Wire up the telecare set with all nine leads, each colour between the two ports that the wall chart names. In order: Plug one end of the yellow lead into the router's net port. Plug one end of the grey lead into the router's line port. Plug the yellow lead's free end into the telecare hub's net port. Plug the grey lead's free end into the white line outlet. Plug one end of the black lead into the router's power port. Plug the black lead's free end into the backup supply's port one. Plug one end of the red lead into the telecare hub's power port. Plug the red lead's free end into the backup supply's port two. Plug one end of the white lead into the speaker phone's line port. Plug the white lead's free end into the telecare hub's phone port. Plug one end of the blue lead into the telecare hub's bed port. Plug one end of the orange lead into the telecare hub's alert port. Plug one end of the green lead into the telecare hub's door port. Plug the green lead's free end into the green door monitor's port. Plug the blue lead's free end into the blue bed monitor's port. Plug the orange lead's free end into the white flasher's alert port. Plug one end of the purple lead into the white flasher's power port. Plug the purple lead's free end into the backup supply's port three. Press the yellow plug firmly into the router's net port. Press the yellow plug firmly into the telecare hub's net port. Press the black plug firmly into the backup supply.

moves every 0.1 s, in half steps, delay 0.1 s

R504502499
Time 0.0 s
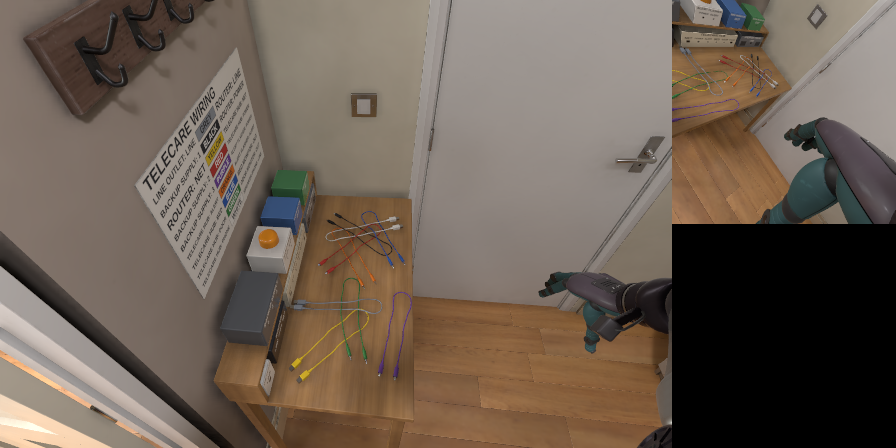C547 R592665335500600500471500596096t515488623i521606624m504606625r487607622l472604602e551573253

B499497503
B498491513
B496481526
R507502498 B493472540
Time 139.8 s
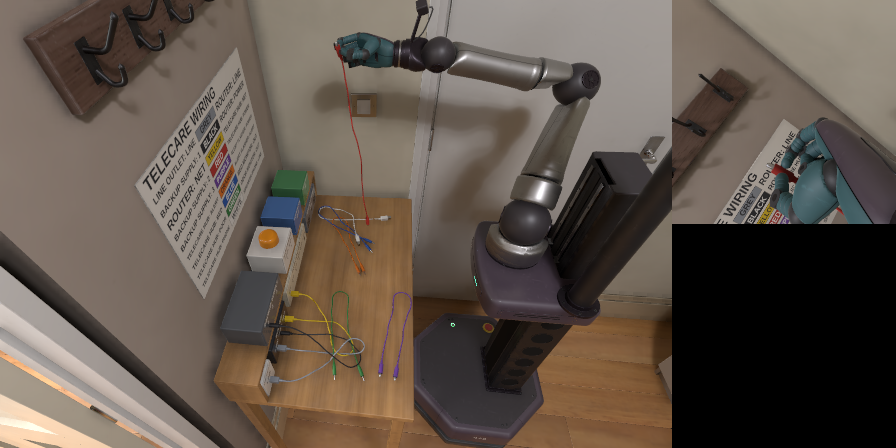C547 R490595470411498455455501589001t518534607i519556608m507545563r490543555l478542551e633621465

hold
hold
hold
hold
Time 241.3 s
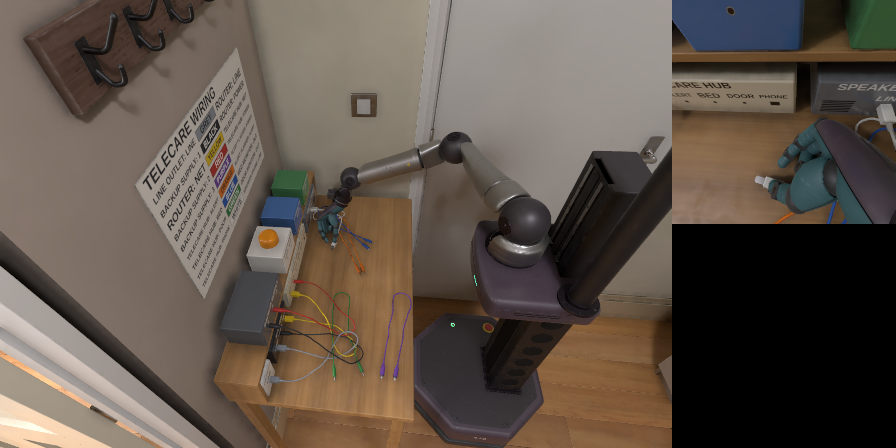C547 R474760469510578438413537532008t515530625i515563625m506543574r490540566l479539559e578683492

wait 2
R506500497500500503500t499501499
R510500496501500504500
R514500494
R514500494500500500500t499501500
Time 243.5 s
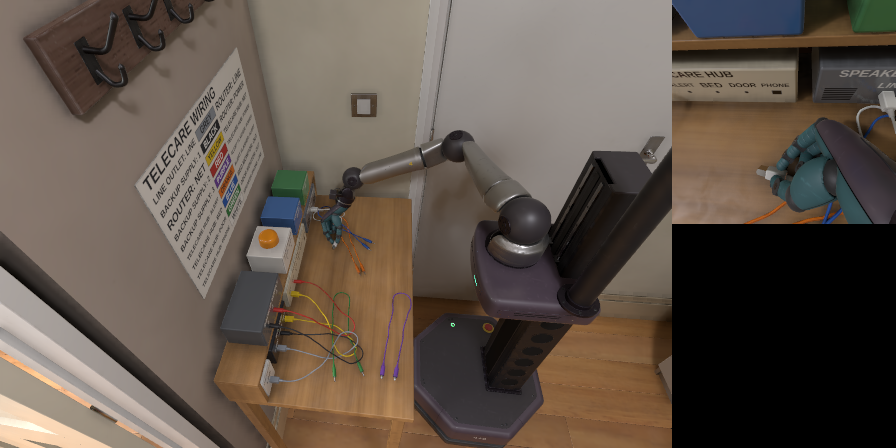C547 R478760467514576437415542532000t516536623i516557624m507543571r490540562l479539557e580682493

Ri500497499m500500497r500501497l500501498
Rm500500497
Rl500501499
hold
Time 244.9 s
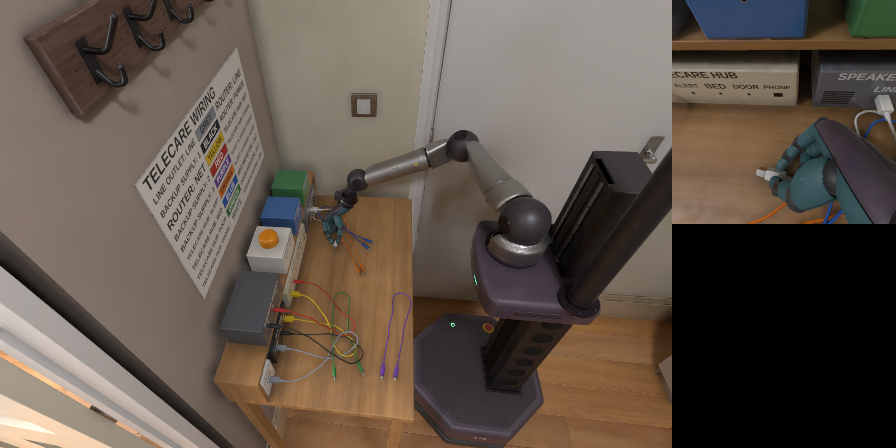C547 R478760467507579439411533532001t517535624i516557624m507544566r490541559l479540554e584683494

R508502494504500513500t499502499
hold
hold
hold
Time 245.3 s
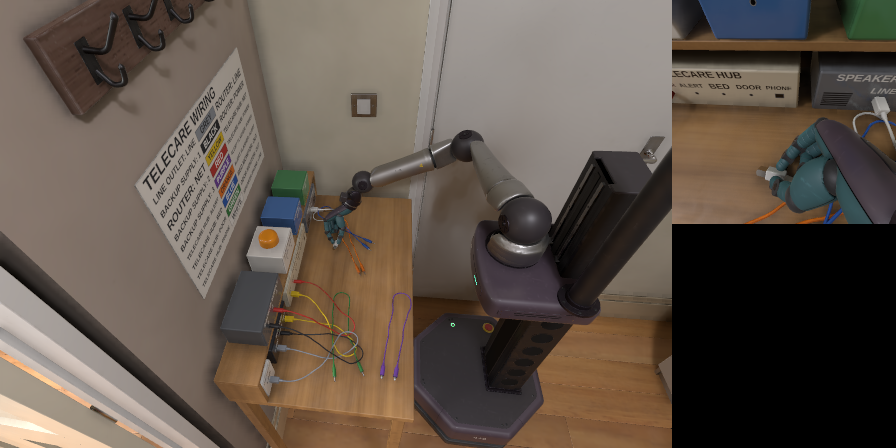C547 R478760467501581441409526533001t516535623i516557624m507544566r490541559l479540554e588684494

Rt499503500
hold
hold
R503498497t498494499i499509500m500500502r500500502l500500502
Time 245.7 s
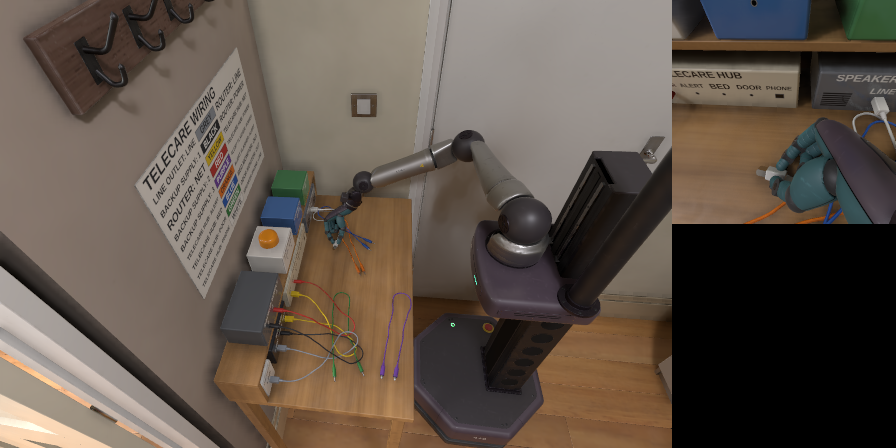C547 R478760467501581441409525533001t516535624i516557624m507544566r490541559l479540554e588684494

R503494497501500501500t498491500i499512501m500501504r500500503
R503490497504500510500t497489500i498514501r500500504
R503486497509502522500t499494501i499507501m499501504l500500502
R504486499513502532500t501498501i500501501r500500502e540494505
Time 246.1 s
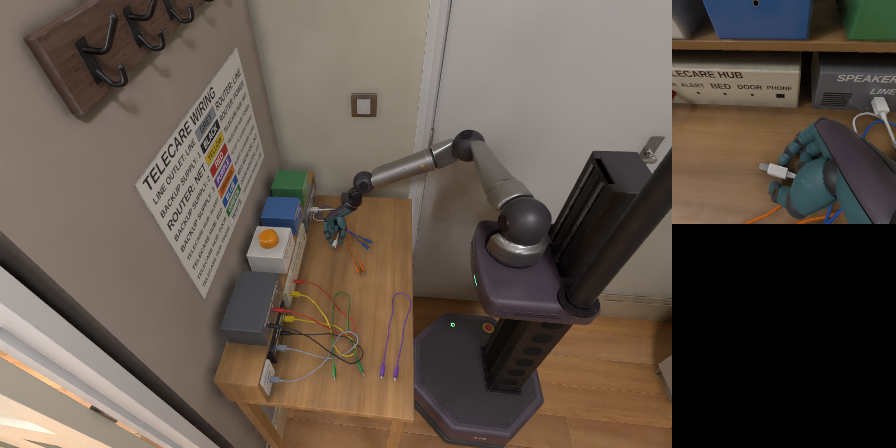C547 R478759467500581442409524533014t514527623i515568625m507544570r490541562l478540556e589683494

R507486498515502539500i500498500r500500502l500500502
R506488497516502541500m500500502
R506492497516504544500r500500502
R506496497515504542500r500499501l500499501e535506501
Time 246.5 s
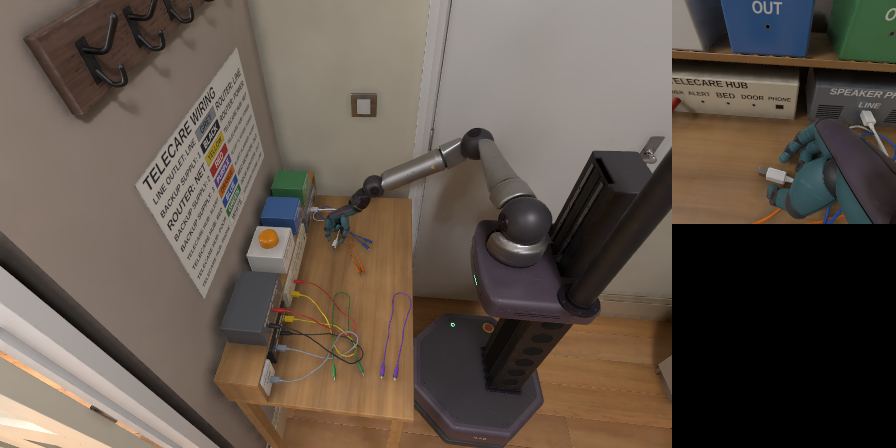C547 R478757467483584449406502535017t515525624i515570625m506544572r490541565l478540558e596683495

R507498496513502541500m500499501
R506500494512500534500l501499501e559586490
R504500496509500528500e556598485
R501498499507502518500e539574485
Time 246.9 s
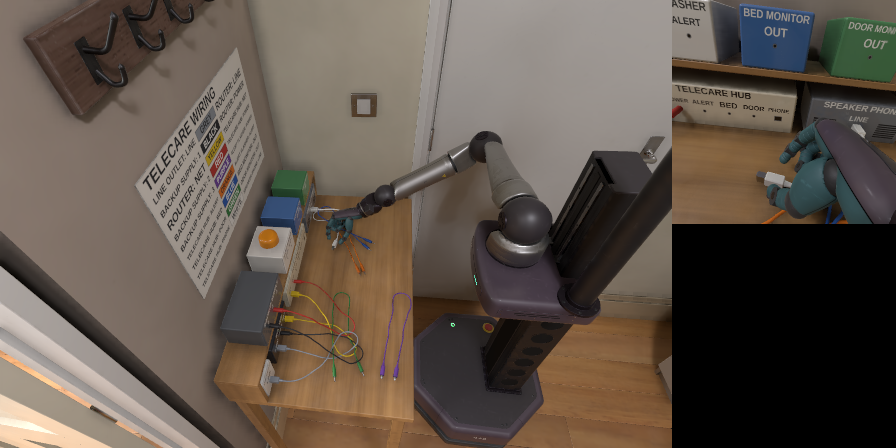C547 R478757467463582456409478536016t515525624i515569625m506543574r490540566l478539559e604688495

hold
hold
hold
hold
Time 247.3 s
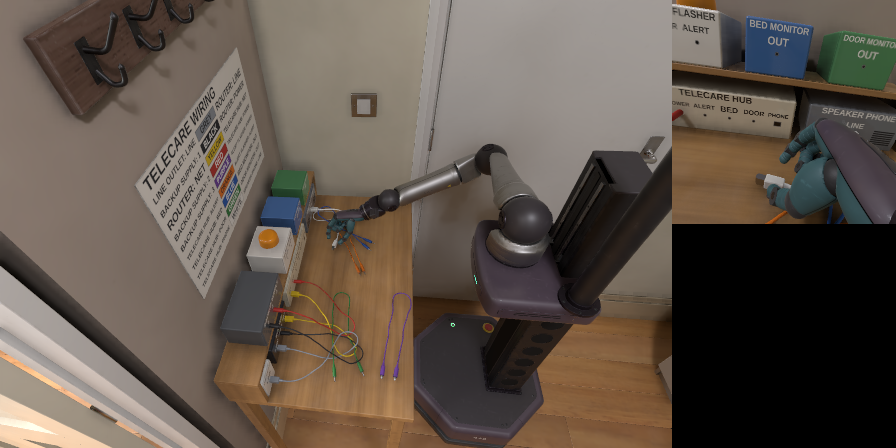C547 R478757467456580459412470536016t515525624i515569625m506543574r490540566l479539559e608697493

hold
R501508496500496503500t500502500i500499500
R501514496500494506500t500507499i501494499m500500499r500500499l500500499
R501514499501494504500t500502500i500498500m500500501r499500500l500500501
R501510499t501507499i501494499m500500499r500500499l500500499
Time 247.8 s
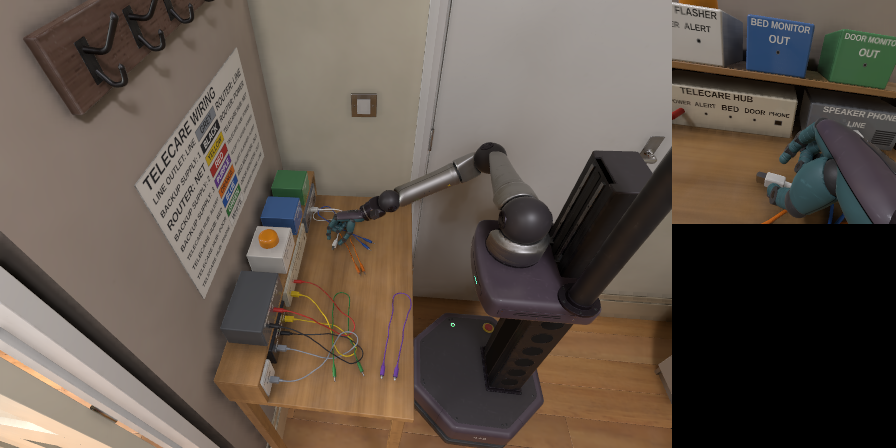C547 R478758467456579458411469534013t515527624i515568625m506543573r490540566l479539559e607695494

R500506500501498501500t500501500i499500500m500500501r500500501l500500501
Rt500506499i500494499m500500499r500501499l500500499
R501500499t499496501i499501501m500501501r500500501l500500501
Rt500502501i500498501
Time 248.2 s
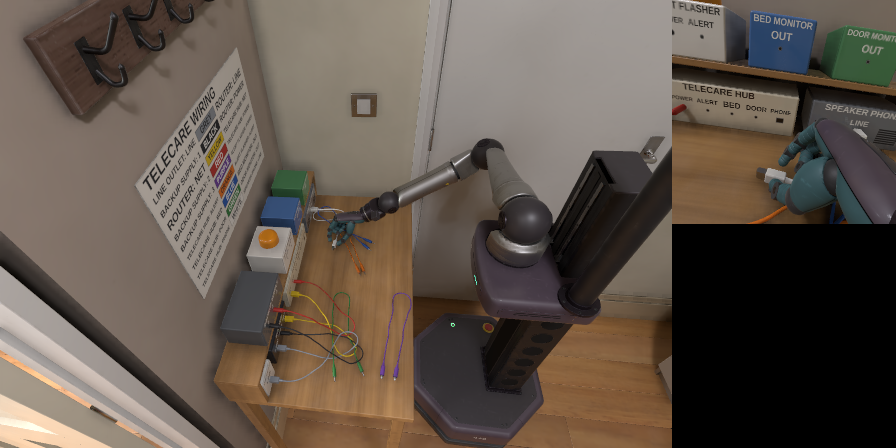C547 R478760467455579458411467533007t515532624i515564625m506543573r490540566l479539559e605692494

Rt500502501i500498501
Rt500504500i501495500
Rt500506500i501494500
Rt500506500i501494500
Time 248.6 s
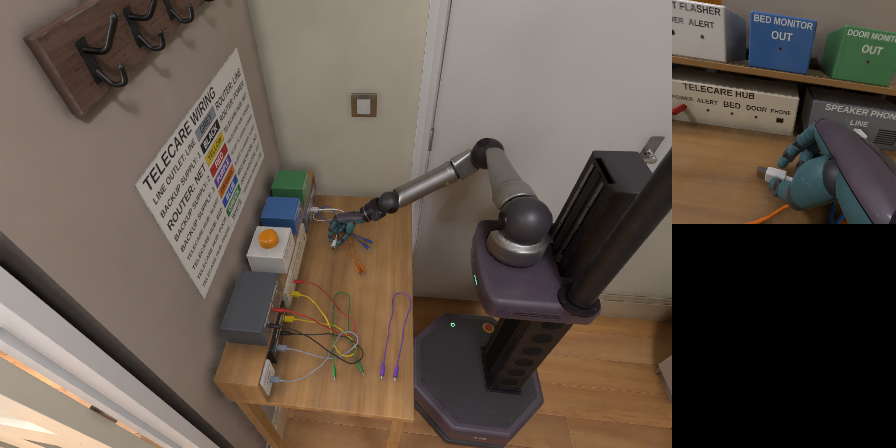C547 R478760467455579458411467533004t515534625i516561626m506544574r490540566l478539560e605692494

Rt500503499i500497499
Rt500508497i501492497m500500498r500501498l500500498
Rt501513495i502487495m500500497r500500497l501500497
Rt501514495i502486495m500500497r500500497
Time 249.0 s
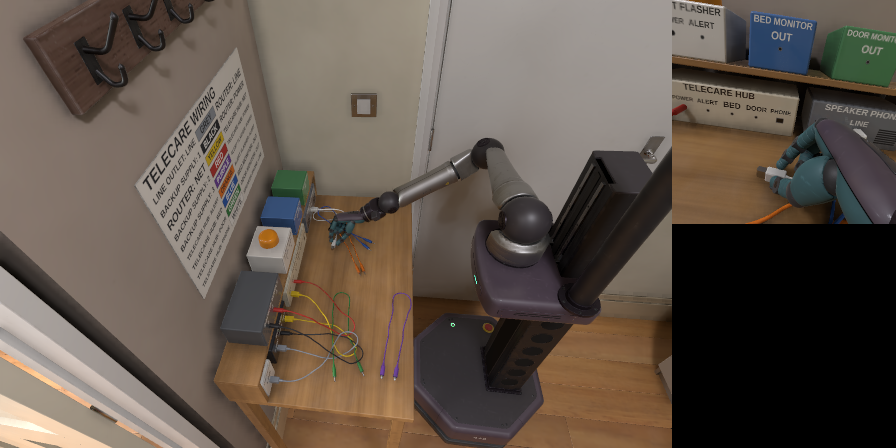C547 R478760467455579458411467533001t515536625i516559626m506544574r490540566l478539559e605692494

Rt501515495i502485495m500500497r500500497l501501497
Rt501514495m500500497r500500497
Rt500507497i501492497m500500497r500500497l500500498
Rt500504499i501496499m500500497r500500497l500500498
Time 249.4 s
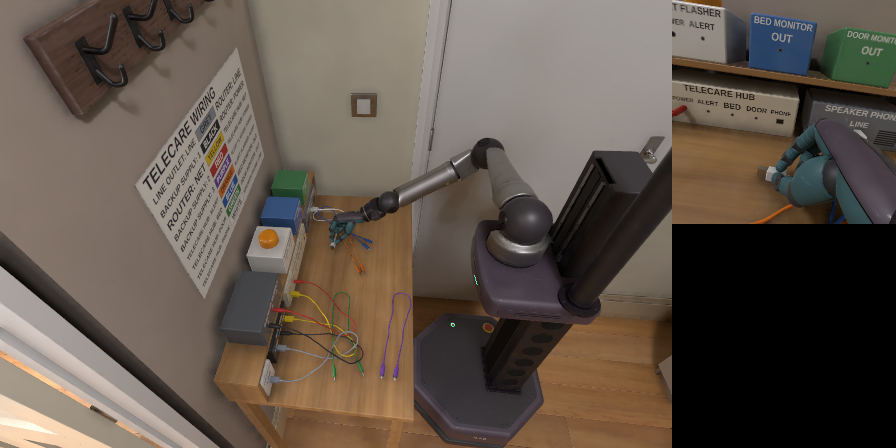C547 R478759467455579458411467533000t516540624i516556625m506544570r490540562l479540556e605692494

hold
Rr499502499
R499502499t500503499i500497499m500500501r500501500
R499500499t500500499i500499500m500500501r500500501l500500501
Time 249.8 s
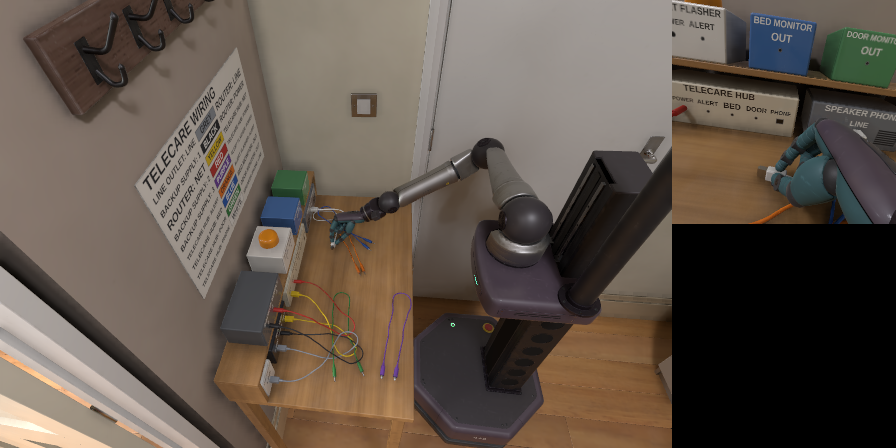C547 R478759467455579458411467533000t516539624i517556625m506544567r490541559l479540554e605692494

R497504497498498493500t500498500i500502500
R494508497495494485500t500496500i499504500
R493506499494492483500t500493500i499506499m500500502r500499502l500500501
Rt499493501i498507500r500500502l500500502
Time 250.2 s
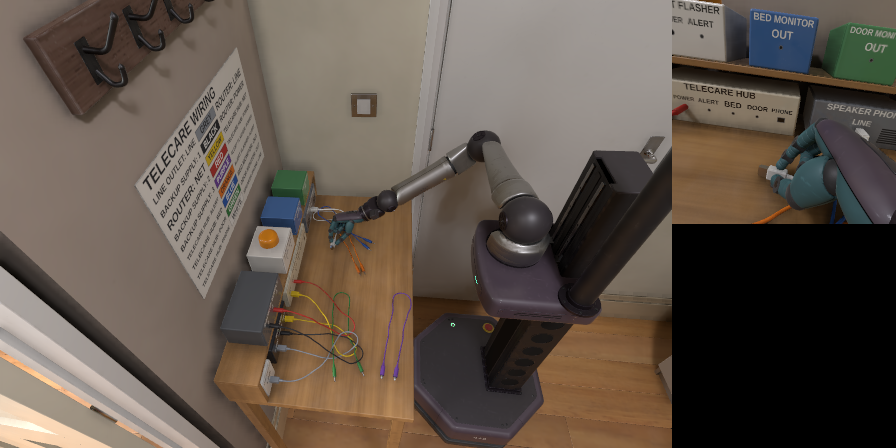C547 R478760467459580456409471531001t516536624i516560625m506544568r490540560l478540555e601685495

R499502501498498493500i499505500m500500502r500499503l500500503e455442492
R503500500i499503500m500500502r500500502l500500502
Rt499497500m500500502r500500502l500500502
Rt499496500i500499500m500500502r500500502
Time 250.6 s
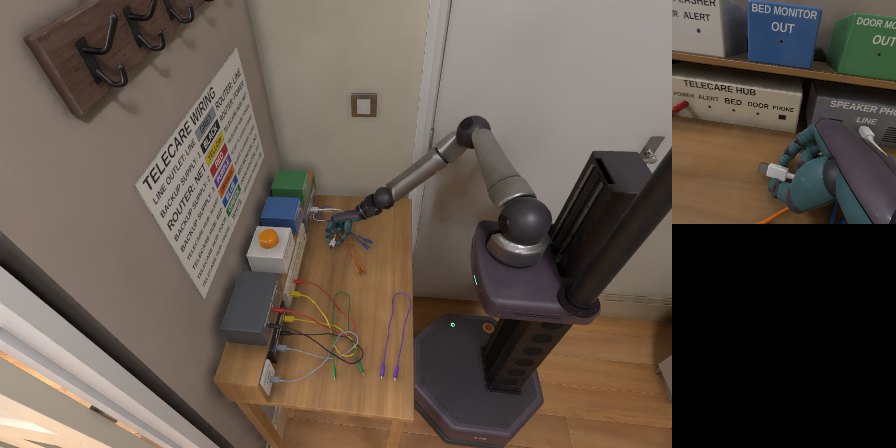C547 R477760467464581454408476530008t516532624i515566625m507544571r490540563l478540557e590671494

Rm500500502
Rt499496501i500498500r500500502l501499501
R499500501500502497500t498496501m500500502l501499501
R496502501499504496500t499501501i501496500m500499501
R496502501t499502500
